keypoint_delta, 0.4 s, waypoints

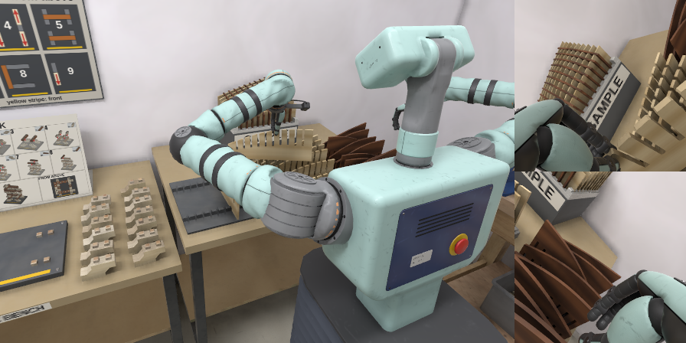R 528 450 1066, 0 100 0, -40 0 92, 14, tips 12 26 104, 17 52 105, 3 52 105. L 79 423 948, 1 100 5, 4 5 -100, 2, tips 13 -30 104, 18 -43 106, 3 -46 105. Base. Camera 658, 2 52 85, 100 -4 0

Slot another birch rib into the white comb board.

R500500500499500504502500495t500500500i500500500 L584496531503499506488500493t503489496i499503498m500502499 B500500500
